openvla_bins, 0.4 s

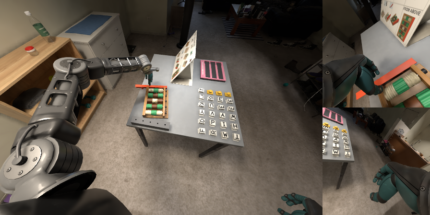R 444 354 385, 0 54 84, 82 -48 31, 31, tips 15 24 124, 24 70 125, 6 70 125, -10 40 66. L -89 -201 856, -2 70 71, -4 71 -70, 33, tips 15 -22 125, 23 -71 126, 6 -70 125, -10 -41 66. Base. Head 46 57. Camera 695, 0 -54 -84

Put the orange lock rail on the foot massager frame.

128 128 128 128 128 128 82 128 128 128 128 128 128 128 128 128 128 128 128 130 130 137 127 131 128 60 128 125 127 128 130 128 128 129 128 128 128 127 128 128 128 128 128
